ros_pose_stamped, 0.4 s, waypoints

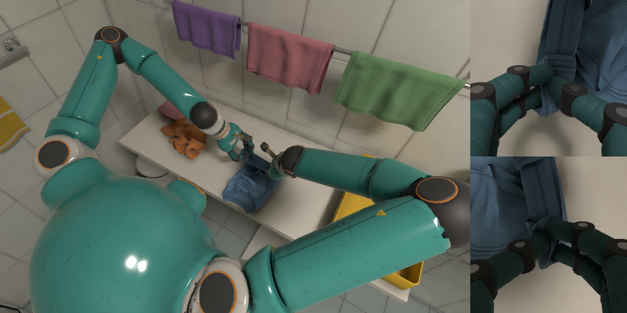R 434 -96 969, 35 38 -85, 94 -16 32, 0, tips 0 -8 144, 12 8 146, -12 10 146. L 438 9 969, 40 -34 -85, -92 -13 -38, 0, tips 0 6 144, 12 -4 145, -12 -8 146. Base. Camera -22 -296 1667, 48 37 -79, 59 -81 -2
right_pose: {position: {x: 0.4337, y: -0.0961, z: 0.9691}, orientation: {x: -0.711, y: -0.649, z: -0.270, w: 0.024}}
right_gripper: {position: 0.0000}
right_thumb: {thumb_x: 0.0000, thumb_y: -0.0077, thumb_z: 0.1438}
right_index: {index_x: 0.0115, index_y: 0.0076, index_z: 0.1455}
right_middle: {middle_x: -0.0115, middle_y: 0.0096, middle_z: 0.1461}
left_pose: {position: {x: 0.4384, y: 0.0085, z: 0.9694}, orientation: {x: -0.702, y: 0.658, z: -0.273, w: 0.014}}
left_gripper: {position: 0.0000}
left_thumb: {thumb_x: 0.0000, thumb_y: 0.0062, thumb_z: 0.1439}
left_index: {index_x: 0.0115, index_y: -0.0043, index_z: 0.1450}
left_middle: {middle_x: -0.0115, middle_y: -0.0082, middle_z: 0.1465}
base: {forward: 0.0000, left: 0.0000, turn_left: 0.000}

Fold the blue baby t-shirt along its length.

right_pose: {position: {x: 0.4045, y: -0.0956, z: 0.9569}, orientation: {x: -0.710, y: -0.656, z: -0.252, w: 0.032}}
right_thumb: {thumb_x: 0.0000, thumb_y: -0.0057, thumb_z: 0.1429}
right_index: {index_x: 0.0115, index_y: 0.0051, index_z: 0.1445}
right_middle: {middle_x: -0.0115, middle_y: 0.0070, middle_z: 0.1450}
left_pose: {position: {x: 0.4088, y: 0.0082, z: 0.9580}, orientation: {x: -0.702, y: 0.665, z: -0.256, w: 0.003}}
left_thumb: {thumb_x: 0.0000, thumb_y: 0.0048, thumb_z: 0.1426}
left_index: {index_x: 0.0115, index_y: -0.0040, index_z: 0.1446}
left_middle: {middle_x: -0.0115, middle_y: -0.0044, middle_z: 0.1451}
